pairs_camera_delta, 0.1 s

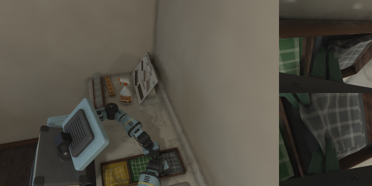R 168 512 1412, 37 37 85, 87 -46 -17, 4. L 127 453 1468, 48 75 46, 88 -45 -17, 3. Base. Camera 1396, 1 -70 -71

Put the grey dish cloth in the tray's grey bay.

R: position x=-3 y=+3 z=+2 rotation rx=-0.3 ry=-0.5 rz=+0.5 grip=-4 | L: position x=-2 y=+2 z=+1 rotation rx=-0.1 ry=-0.2 rz=+0.1 grip=-2 | base forward=+0 left=+0 turn_left=+0.0
